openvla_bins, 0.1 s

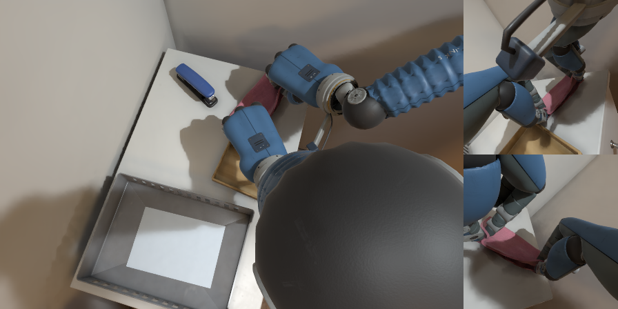R 141 -186 885, 1 -4 100, -68 -73 -2, 0, tips 25 64 198, 30 89 200, 12 72 101, -18 69 90. L 43 -59 839, -13 -3 99, 43 90 8, 0, tips 26 -58 199, 31 -83 200, 11 -72 101, -19 -69 90. Camera 817, 0 -31 -95

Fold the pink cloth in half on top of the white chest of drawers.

128 128 128 128 128 128 0 128 128 128 128 128 128 128 128 129 128 128 129 128 128 128 128 128 128 0 128 128 128 128 128 128 128 128 128 128 128 128
